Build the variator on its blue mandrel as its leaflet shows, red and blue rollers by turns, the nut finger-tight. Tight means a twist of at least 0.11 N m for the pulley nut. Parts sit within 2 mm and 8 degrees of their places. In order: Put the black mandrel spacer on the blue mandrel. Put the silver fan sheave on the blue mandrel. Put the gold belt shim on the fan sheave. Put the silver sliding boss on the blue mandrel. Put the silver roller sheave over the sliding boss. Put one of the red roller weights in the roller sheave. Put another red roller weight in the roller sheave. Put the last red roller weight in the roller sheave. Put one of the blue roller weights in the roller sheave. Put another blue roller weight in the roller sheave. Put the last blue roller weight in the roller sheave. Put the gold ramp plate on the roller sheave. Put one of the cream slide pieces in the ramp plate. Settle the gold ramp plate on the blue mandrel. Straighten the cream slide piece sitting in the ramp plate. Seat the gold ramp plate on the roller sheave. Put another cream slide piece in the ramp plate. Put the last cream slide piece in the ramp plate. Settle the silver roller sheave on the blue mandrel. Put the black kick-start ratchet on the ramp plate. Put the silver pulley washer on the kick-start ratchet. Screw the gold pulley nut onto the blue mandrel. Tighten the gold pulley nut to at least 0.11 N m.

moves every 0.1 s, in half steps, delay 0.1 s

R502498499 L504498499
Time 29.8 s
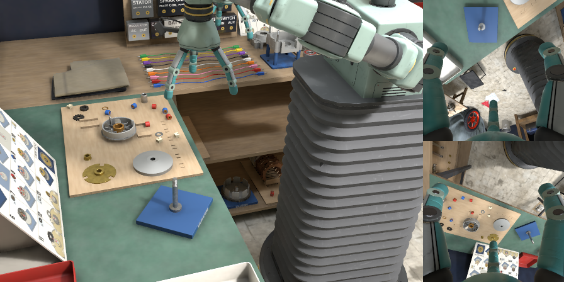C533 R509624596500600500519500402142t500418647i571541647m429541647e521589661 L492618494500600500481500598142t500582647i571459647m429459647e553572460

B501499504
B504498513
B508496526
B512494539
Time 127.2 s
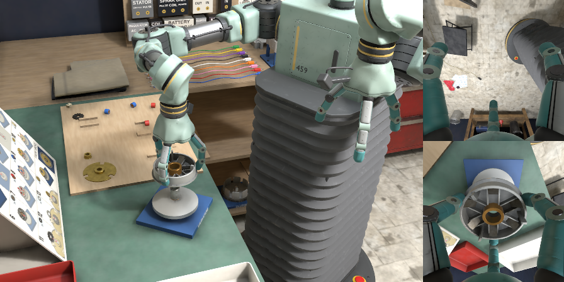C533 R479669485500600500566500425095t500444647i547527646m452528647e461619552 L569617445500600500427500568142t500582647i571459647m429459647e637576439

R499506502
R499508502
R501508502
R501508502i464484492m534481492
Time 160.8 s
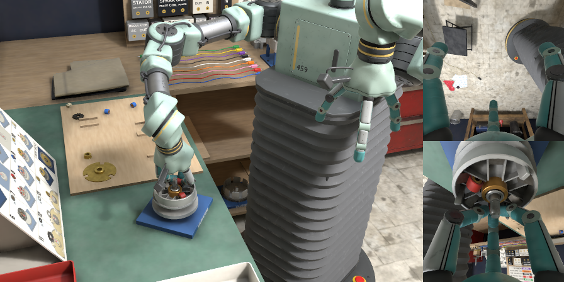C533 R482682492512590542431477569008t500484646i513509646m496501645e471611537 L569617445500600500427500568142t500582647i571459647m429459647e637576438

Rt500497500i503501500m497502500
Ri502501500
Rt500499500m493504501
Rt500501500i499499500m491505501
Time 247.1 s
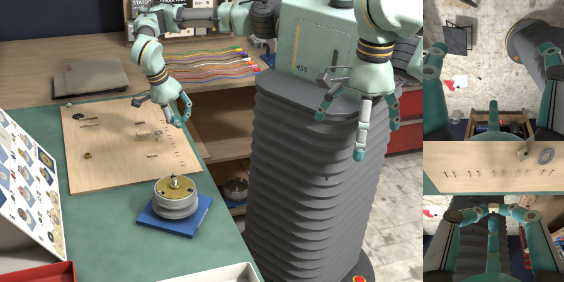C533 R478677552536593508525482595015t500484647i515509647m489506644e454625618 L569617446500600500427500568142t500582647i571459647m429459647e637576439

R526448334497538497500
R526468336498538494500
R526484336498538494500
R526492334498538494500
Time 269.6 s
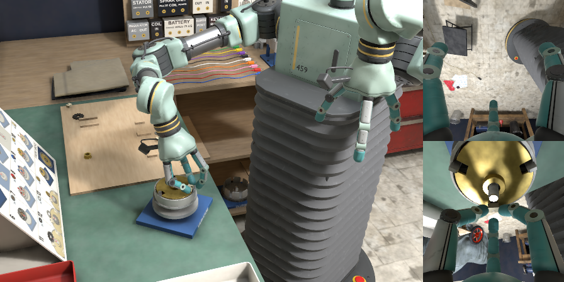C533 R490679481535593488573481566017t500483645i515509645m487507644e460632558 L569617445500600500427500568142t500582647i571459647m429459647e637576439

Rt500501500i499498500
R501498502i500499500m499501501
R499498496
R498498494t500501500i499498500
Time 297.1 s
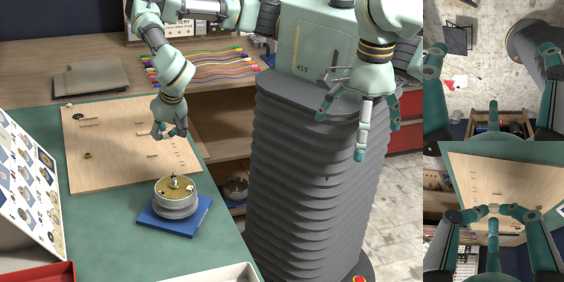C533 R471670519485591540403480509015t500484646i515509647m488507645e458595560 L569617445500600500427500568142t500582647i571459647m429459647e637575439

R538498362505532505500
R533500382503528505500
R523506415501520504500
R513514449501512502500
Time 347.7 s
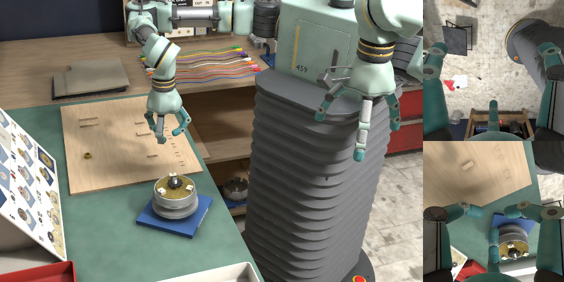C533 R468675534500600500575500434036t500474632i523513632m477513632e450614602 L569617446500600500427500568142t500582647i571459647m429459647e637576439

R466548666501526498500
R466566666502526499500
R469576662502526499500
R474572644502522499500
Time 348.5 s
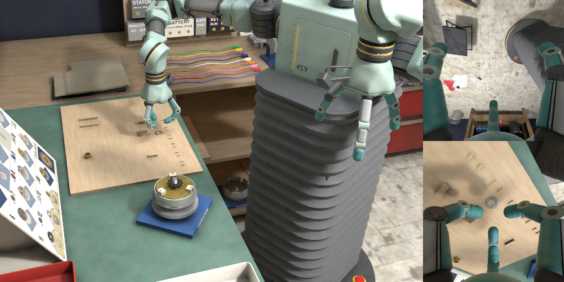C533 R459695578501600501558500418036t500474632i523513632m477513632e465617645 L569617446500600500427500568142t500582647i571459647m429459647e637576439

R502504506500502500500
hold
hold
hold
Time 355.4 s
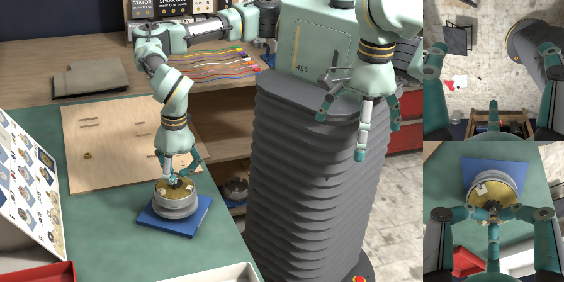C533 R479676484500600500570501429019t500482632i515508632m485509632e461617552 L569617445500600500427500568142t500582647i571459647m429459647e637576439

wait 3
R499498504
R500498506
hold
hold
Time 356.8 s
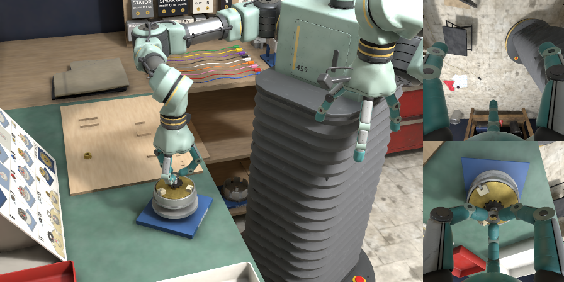C533 R479676485500600500570500429019t500482632i515508632m485509632e460617553 L569617445500600500427500568142t500582647i571459647m429459647e637576439

R501508504
R501510504
R501510504
R501510502
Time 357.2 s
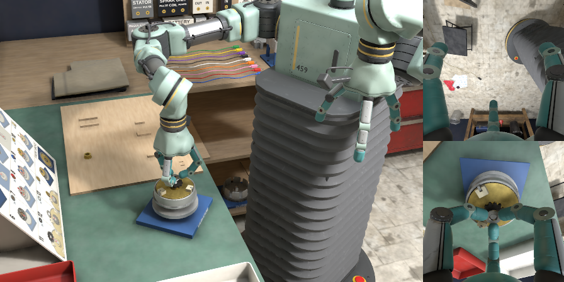C533 R479678485501600500570500429019t500482632i515508632m485509632e460618553 L569617445500600500427500568142t500582647i571459647m429459647e637576439

R501510502
R501510502
R501510504
hold
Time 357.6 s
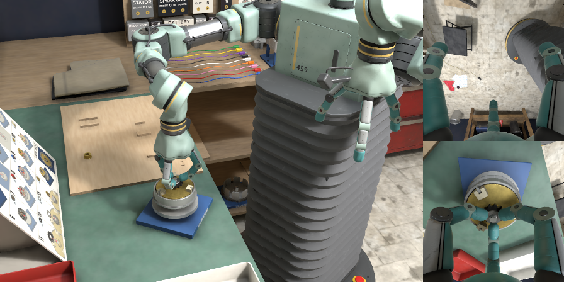C533 R479680485500600500570500428019t500482632i515508632m485509632e460620553 L569617445500600500427500568142t500582647i571459647m429459647e637576439

hold
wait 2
Rt500501499i497499498m502498498
Rt500500501i499500500m501500500
Rt500498500i501501500m499501500
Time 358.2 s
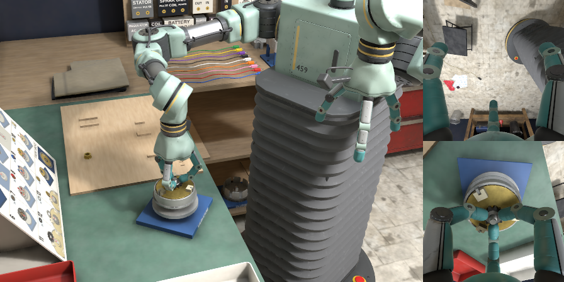C533 R479681485500600500570500429019t500482632i515508632m485509632e460620553 L569617445500600500427500568142t500582647i571459647m429459647e637576439

Rt500497500i503502500m497502500
Rt500495500i504502500m496502500
Rt500495500i505503500m495503500
hold
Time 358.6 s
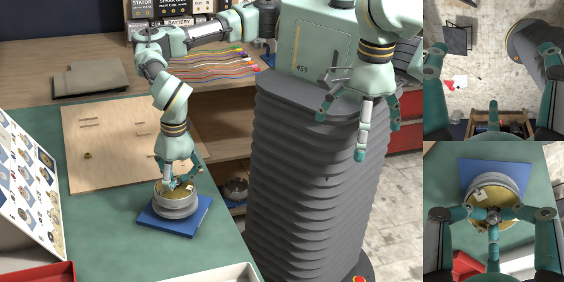C533 R479681485500600500570500429026t500478632i518510632m482510632e460620553 L569617445500600500427500568142t500582647i571459647m429459647e637576439

Ri503502500
hold
hold
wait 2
R501482502
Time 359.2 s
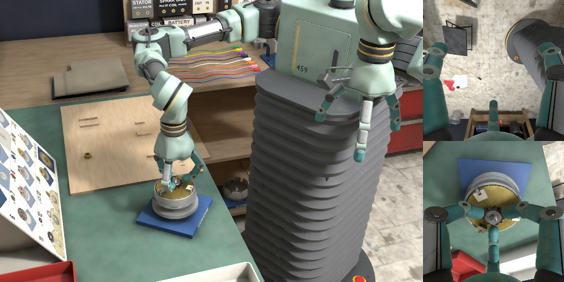C533 R479681485500600500570500429033t500476632i521512632m479512632e460620553 L569617445500600500427500568142t500582647i571459647m429459647e637576439

R499470502
R492462508500494500500
R482466519500486500500
R457476540500468500500
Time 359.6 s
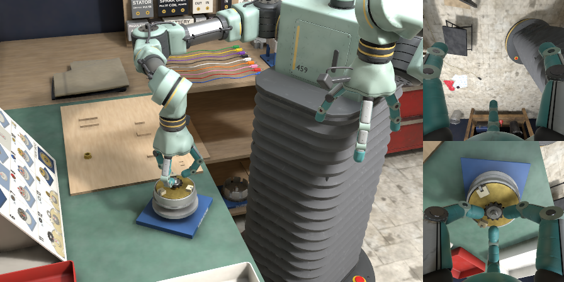C533 R478676486500600500572500431033t500476632i521512632m479512632e460617554 L569617445500600500427500568142t500582647i571459647m429459647e637576439

R432486562498448501500
R404494584500430500500
R388496598500416500500
R379498605500410500500
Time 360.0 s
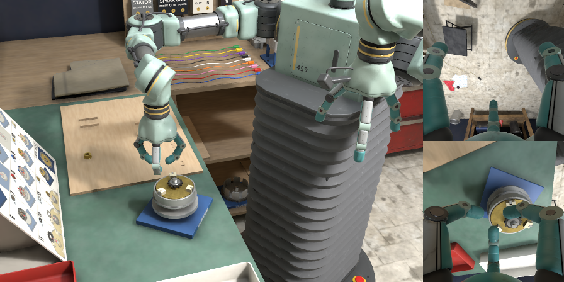C533 R464675497500600500592500460033t500476632i521512632m479512632e454613568 L569617445500600500427500568142t500582647i571459647m429459647e637576439

R376498608500406500500
R376506608500406500500
R376512608501406502500
R376530608501406502500
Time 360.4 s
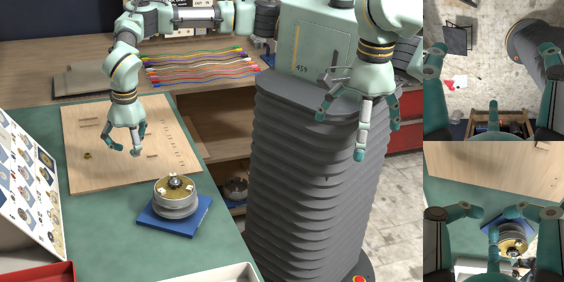C533 R443676515501600500599499513033t500476632i521512632m479512632e450610585 L569617446500600500427500568142t500582647i571459647m429459647e637576439

R375546606501406502500
R377566605500406500500
R382576602500410500500
R398574589501422502500
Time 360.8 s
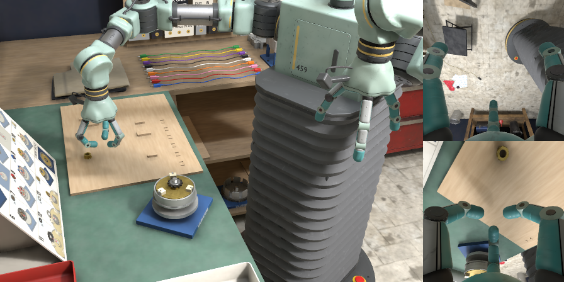C533 R421686533501600500578499562033t500476632i521512632m479512632e450613596 L569617446500600500427500568142t500582647i571459647m429459647e637576439

R420566573499436502500
R448546547499458502500
R474528526501476502500
R490512511501490502500
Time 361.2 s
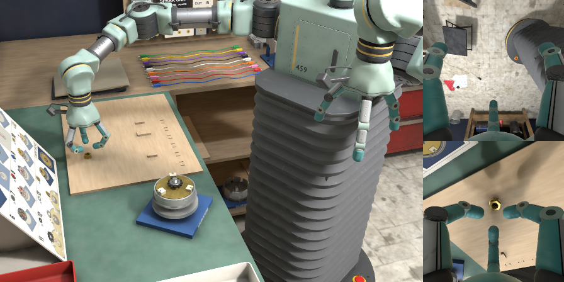C533 R410695542501600500557500582033t500476632i521512632m479512632e450617598 L569617446500600500427500568142t500582647i571459647m429459647e637576439

hold
hold
hold
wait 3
R506496498
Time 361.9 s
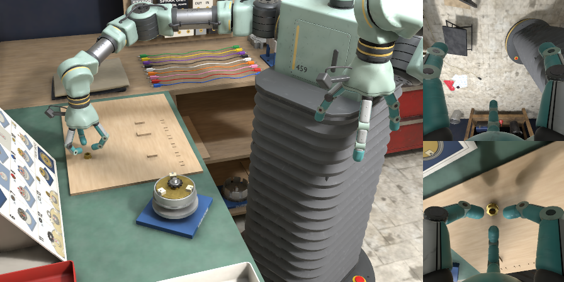C533 R410696543500600500555500583033t500476632i521512632m479512632e450618598 L569617446500600500427500568142t500582647i571459647m429459647e637576439

hold
hold
hold
hold
R502498499500494500500
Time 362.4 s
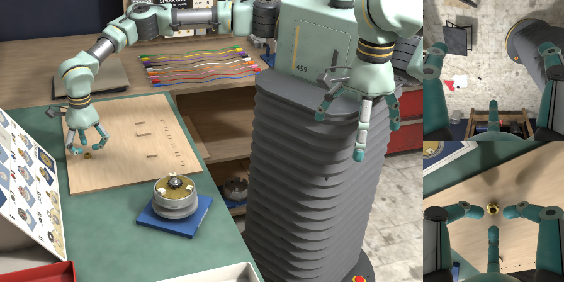C533 R410696542500600500555500583033t500476632i521512632m479512632e450617598 L569617446500600500427500568142t500582647i571459647m429459647e637576439

R502502499500486500500
R502512501500478500500
R502520501500476500500
R502526501498482501500
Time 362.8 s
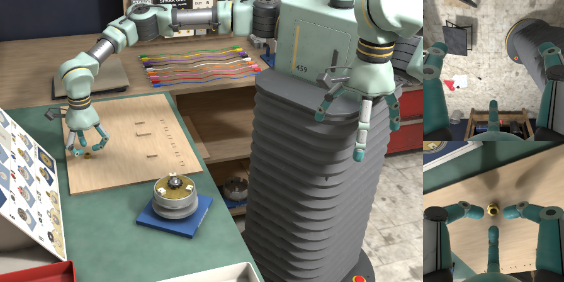C533 R410698542500600500547500588033t500476632i521512632m479512632e450618597 L569617446500600500427500568142t500582647i571459647m429459647e637576439

R502524501
R502518501
R502512501
hold
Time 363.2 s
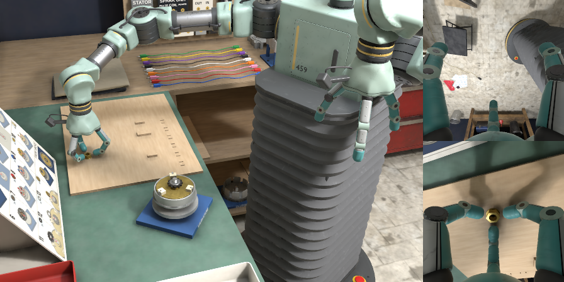C533 R410702542500600500543500590033t500476632i521512632m479512632e450621597 L569617446500600500427500568142t500582647i571459647m429459647e637576439

hold
hold
Rt500505500i497498500m503498500
Rt500506500i496498500m504497500
hold
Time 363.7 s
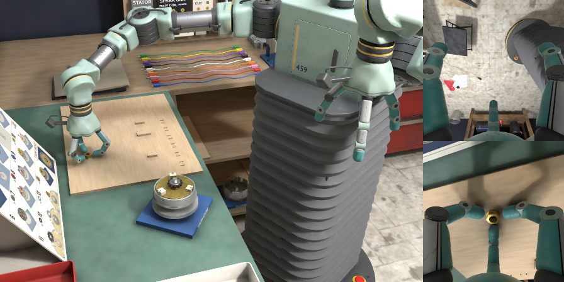C533 R410702542500600499543500590027t500479632i519511632m481511632e450621597 L569617446500600500427500568142t500582647i571459647m429459647e637576439

Rt500504500i496498500m504498500
Rt500503500i496498500m504498500
Rt500503500i496498500m504498500
Rt500503500i496498500m504498500
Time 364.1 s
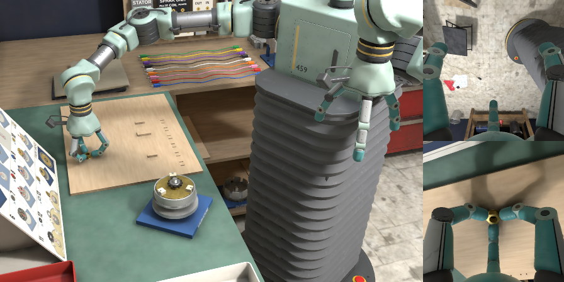C533 R410702542500600499543500590018t500483632i515509632m485508632e450621597 L569617446500600500427500568142t500582647i571459647m429459647e637576439

Rt500504500i496497500m504498500
Rt500500499i498499499m502499499
Rt500503497i494496495m506496495
Rt500506494i490494491m510494491
Rt500508495i489494492m511494492
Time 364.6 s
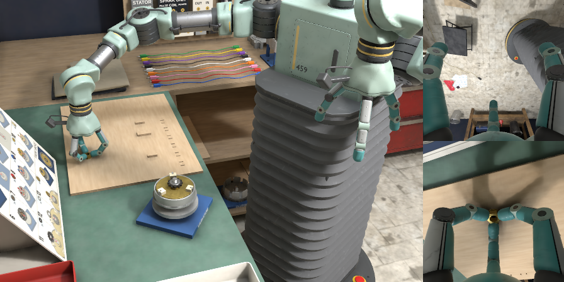C533 R410702542500600499543500590015t500484632i513508632m487507632e450621597 L569617446500600500427500568142t500582647i571459647m429459647e637576439

Ri490495493
Rt500507496
hold
Ri491494493
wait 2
R502492499
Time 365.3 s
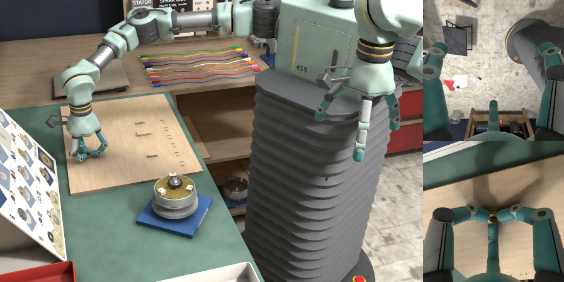C533 R410702542500600499543500590014t500485631i513508631m487507632e450621597 L569617446500600500427500568142t500582647i571459647m429459647e637576439

R502484499
R502472501
R502464501
R502466501
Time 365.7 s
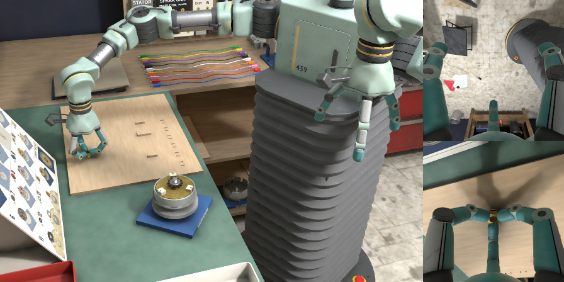C533 R410699542500600499543501590014t500485631i513508631m487507632e450619598 L569617446500600500427500568142t500582647i571459647m429459647e637576439

R502472501
R502482501
hold
hold
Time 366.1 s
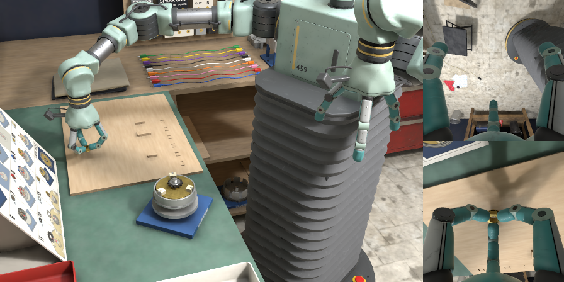C533 R410696542500600499543500590014t500485631i513508631m487507632e450617598 L569617446500600500427500568142t500582647i571459647m429459647e637576439

hold
R506490498500498500500
R511480495501492502500
R530460480501476502500
R550440462500456500500
R580422435502430499500
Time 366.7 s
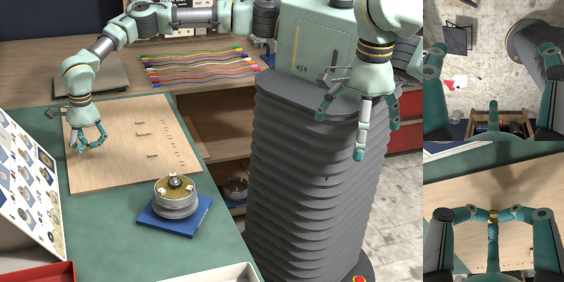C533 R413692540499600499536501593014t500485631i513508631m487507632e450614598 L569617446500600500427500568142t500582647i571459647m429459647e637576439

R602412417502408499500
R619416402500394500500
R625428400500388500500
R626450398500386500500
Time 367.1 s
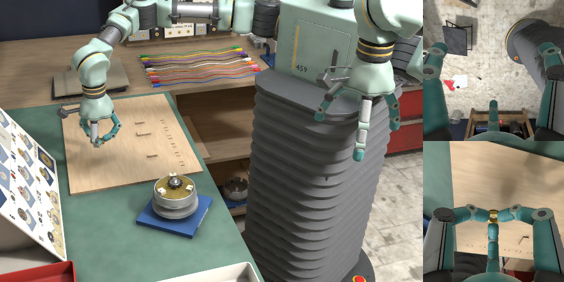C533 R429679526500600500484500599014t500485631i513508631m487507632e450606592 L569617446500600500427500568142t500582647i571459647m429459647e637576439

R626468398502384499500
R626484398502384499500
R628492398502384499500
R628496398499386498500
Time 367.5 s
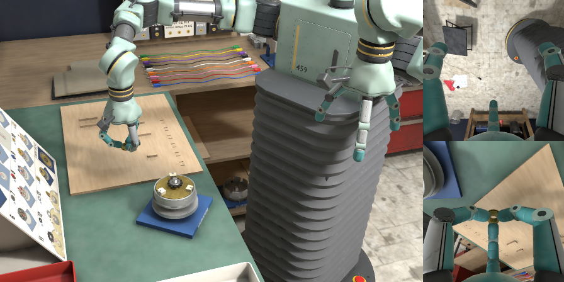C533 R450674509499600501426499567014t500485631i513508631m487507632e453601576 L569617446500600500427500568142t500582647i571459647m429459647e637576439

R625498400499388498500
R616498407499394498500
R604498418499406498500i491493494m511495493
R577500440498428501500
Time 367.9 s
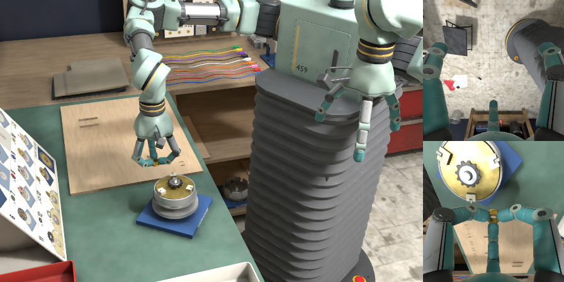C533 R471674492500600501400500509014t500485631i513508631m487507632e459599557 L569617445500600500427500568142t500582647i571459647m429459647e637576439

R552504461498454501500
R526504483498476501500
R511502495499490498500
hold
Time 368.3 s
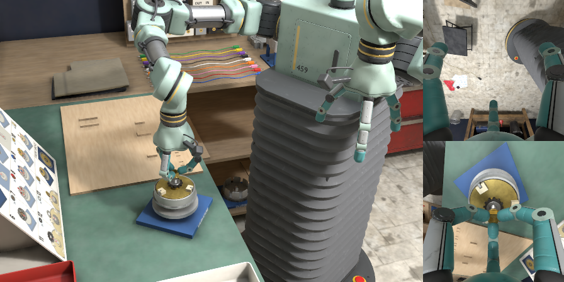C533 R479675485499600500402500481014t500485632i513508632m487507632e462599551 L569617445500600500427500568142t500582647i571459647m429459647e637576439

hold
hold
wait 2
R497498505
hold
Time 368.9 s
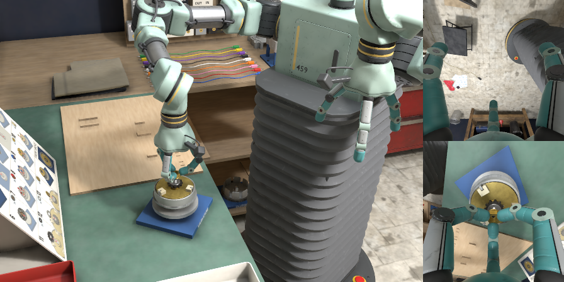C533 R479675485500600500402500481014t500485632i513508632m487507632e462599551 L569617445500600500427500568142t500582647i571459647m429459647e637576439

R497498505
hold
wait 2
R499500504
R499502504498500501500
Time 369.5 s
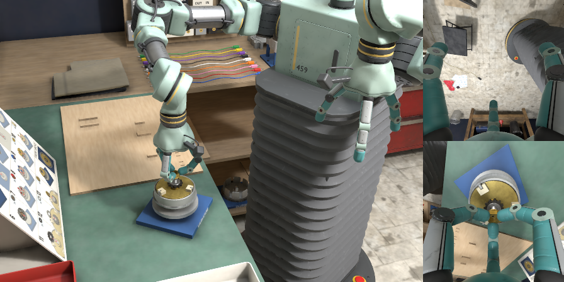C533 R479675485500600500402500481014t500485632i513508632m487507632e462600552 L569617445500600500427500568142t500582647i571459647m429459647e637576439

R499506504
R499506504
R501508504
R501508504
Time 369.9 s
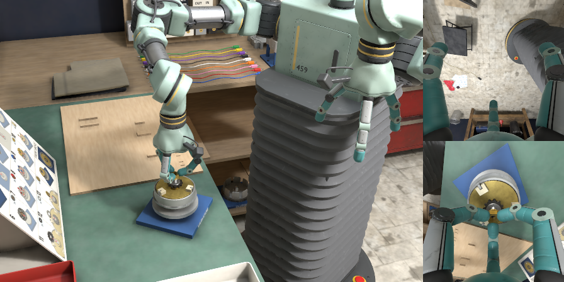C533 R479676485500600500402500481014t500485632i513508632m487507632e461600552 L569617445500600500427500568142t500582647i571459647m429459647e637576439

R501508502i491492493m511496492
R501508502
hold
R501498504
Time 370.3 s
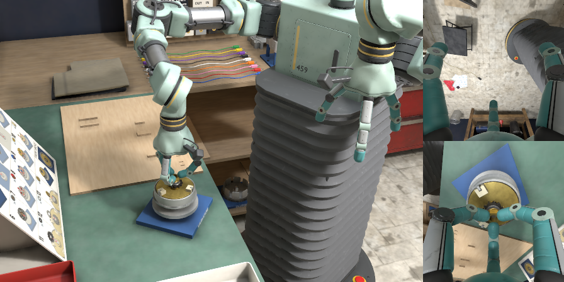C533 R479677485500600499402500481014t500485632i514507632m488507631e461601552 L569617445500600500427500568142t500582647i571459647m429459647e637576439

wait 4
Ri490493492m509495493
hold
R499492504
R499488504
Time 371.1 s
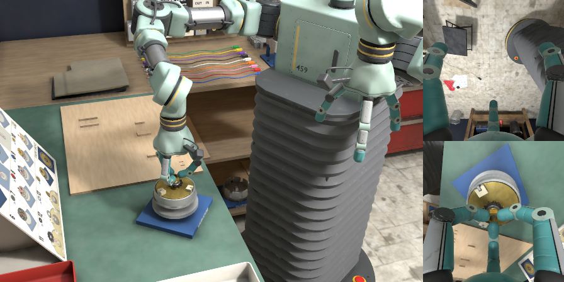C533 R479677485500600500402500481014t500485632i514507632m488507631e461601552 L569617445500600500427500568142t500582647i571459647m429459647e637576439

R501486504
hold
hold
Rt500506496i491494493m508496495
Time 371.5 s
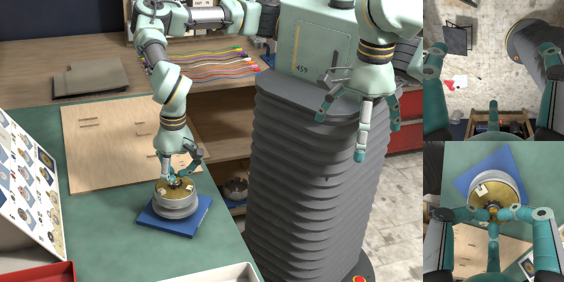C533 R479676485500600500402500481013t500485632i514507632m488507631e461600552 L569617445500600500427500568142t500582647i571459647m429459647e637576439

Rt500504498i493496495m505497497
R499498502t500504497
Ri493496494
hold
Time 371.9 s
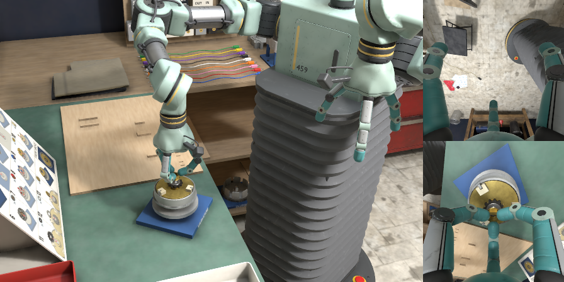C533 R479676485500600500402500481013t500485632i514507632m488507631e461600552 L569617445500600500427500568142t500582647i571459647m429459647e637576439

R499500504496500499500
R499502504491500496500
R499504504491500496500
R499504504
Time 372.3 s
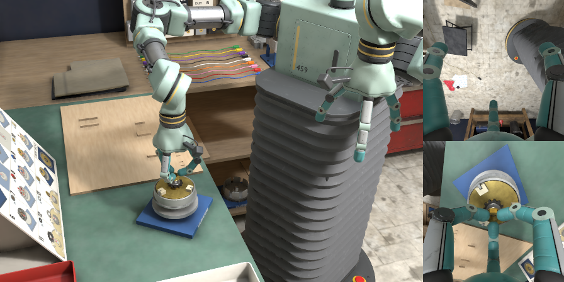C533 R478676485501600496402501481014t500485632i514507632m488507631e460601554 L569617445500600500427500568142t500582647i571459647m429459647e637576439

R499506504
R499506504t500505496i491496494m507496495
R501498504t500507496i490495493m508495494
hold
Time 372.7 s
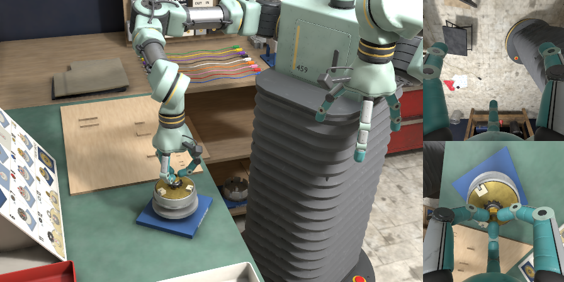C533 R478677485502600495402501481014t500484632i514507631m488507631e460602555 L570617445500600500427500568142t500582647i571459647m429459647e637576439

hold
hold
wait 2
R499490504i489495493m509494493
R499486504
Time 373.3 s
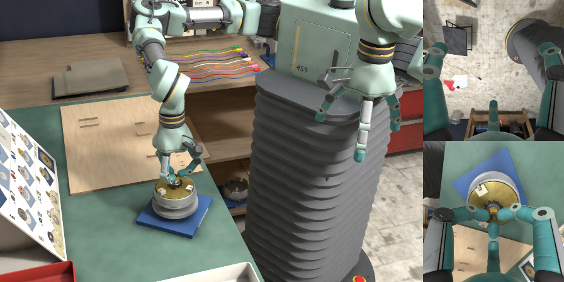C533 R479677485502600495402501481014t500485632i514507631m489507631e460602555 L569617445500600500427500568142t500582647i571459647m429459647e637576439

R499486504
Rt500505496i490496494m507495494
Rt500504497i492498495m506496495
hold
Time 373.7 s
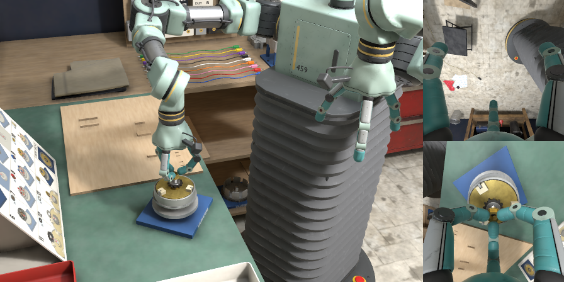C533 R478675485502600495402501481014t500485632i514507632m488507631e460601555 L569617445500600500427500568142t500582647i571459647m429459647e637576439

hold
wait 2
R501500502499502498500
R501502502501502496500
R501504502
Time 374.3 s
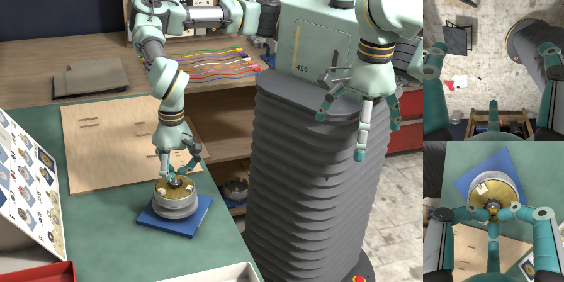C533 R478675485503600495402502481014t500485632i514507632m488507631e460601555 L569617445500600500427500568142t500582647i571459647m429459647e637576439

R501506502
R501506502
R501506504
R501504504
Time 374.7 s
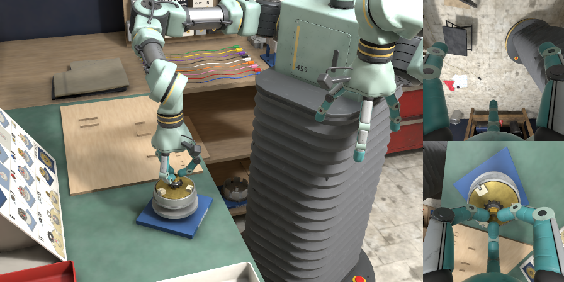C533 R478677485504600496402503482014t500484632i514508632m489507631e460602555 L569617445500600500427500568142t500582647i571459647m429459647e637576439

Ri491497495m506495495
R501498504t500506497i490496494m507494494
Rm508494494
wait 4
R501498504500532500500t500507496i489496493m509493493
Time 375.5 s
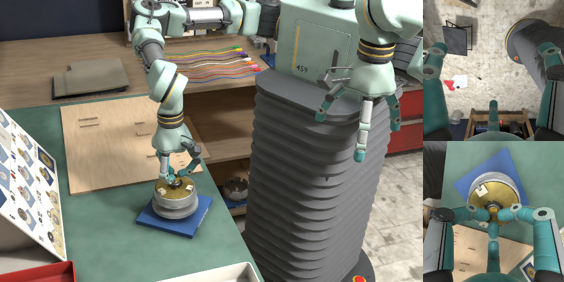C533 R479677485504600496402503482014t500485632i514508632m489507631e460602555 L569617445500600500427500568142t500582647i571459647m429459647e637576439

R501498504500566500500
R501498504500602500500
R499498504498622501500t500505497i490497495m507494494
R499498504498632501500t500506496i490496494m508494493
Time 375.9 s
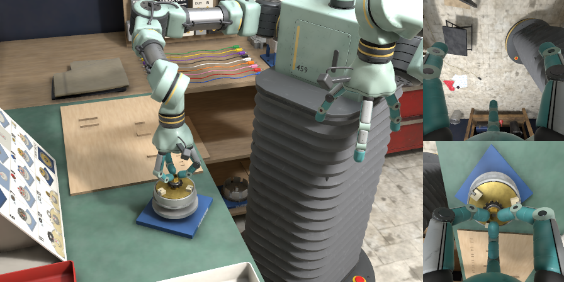C533 R479677485501600495404503530013t500485632i514508632m489507631e459603555 L569617445500600500427500568142t500582647i571459647m429459647e637576439

R499498504500636500500i489496493m509493492
R499498504500638500500t500507496
R499498504500638500500t500507495
R499498502500640500500
